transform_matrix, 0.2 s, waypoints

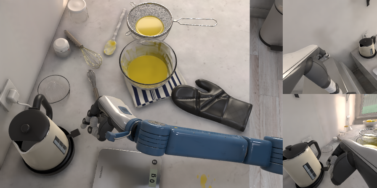R 914 -425 139, 68 20 -70, 34 -94 7, 0, tips 30 63 114, 25 67 176, 9 62 105, -14 57 94, -31 55 85. L 855 -11 506, 0 0 -100, -100 0 0, 136, tips 21 15 175, 30 -148 177, 6 -149 178, -18 -150 173, -40 -147 146. Camera 673 -69 1052, 8 -48 -87, -99 -17 0
right matrix: 0.642 0.344 0.685 0.914 0.286 -0.937 0.201 -0.425 0.711 0.067 -0.700 0.139; gripper: 0.000; thumb: 0.030 0.063 0.114; index: 0.025 0.067 0.176; middle: 0.009 0.062 0.105; ring: -0.014 0.057 0.094; little: -0.031 0.055 0.085
left matrix: 0.000 -1.000 -0.003 0.855 -1.000 0.000 0.002 -0.011 -0.002 0.003 -1.000 0.506; gripper: 0.136; thumb: 0.021 0.015 0.175; index: 0.030 -0.148 0.177; middle: 0.006 -0.149 0.178; ring: -0.018 -0.150 0.173; little: -0.040 -0.147 0.146

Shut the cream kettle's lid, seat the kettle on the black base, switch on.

right matrix: 0.431 0.269 0.861 0.912 0.203 -0.959 0.198 -0.412 0.879 0.090 -0.468 0.149; index: 0.024 0.069 0.177; little: -0.031 0.055 0.084
left matrix: -0.001 -1.000 -0.001 0.855 -1.000 0.001 0.001 -0.011 -0.001 0.001 -1.000 0.506
